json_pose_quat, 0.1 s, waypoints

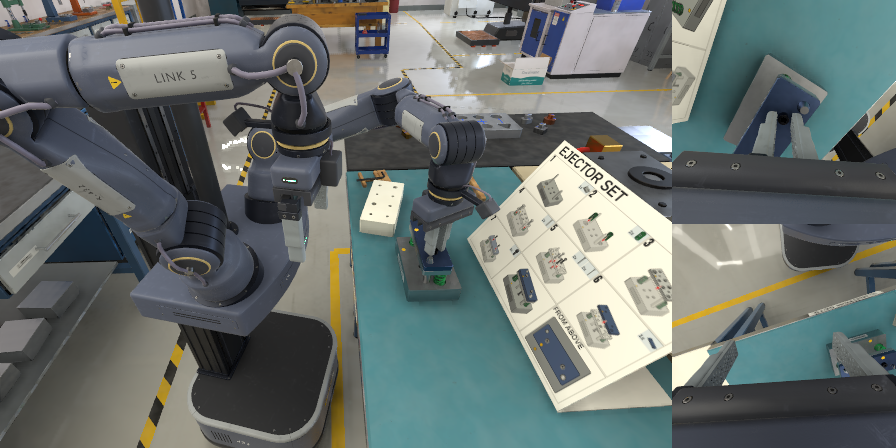R 302 -243 280, 0 0 -100, 0 100 0, 110. L 499 -60 114, 0 0 -100, -76 -65 0, 16. Base. Camera 433 -616 589, -19 76 -62, 97 22 -2
{"right": {"position": [0.302, -0.243, 0.280], "rotation": [0.001, 0.000, -1.000, 0.000], "gripper": 0.110}, "left": {"position": [0.499, -0.060, 0.114], "rotation": [0.000, 0.908, -0.420, 0.000], "gripper": 0.016}, "base": [0.000, 0.000, 0.000]}

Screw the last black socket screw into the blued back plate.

{"left": {"position": [0.499, -0.060, 0.119], "rotation": [0.000, 0.987, -0.158, -0.001]}}
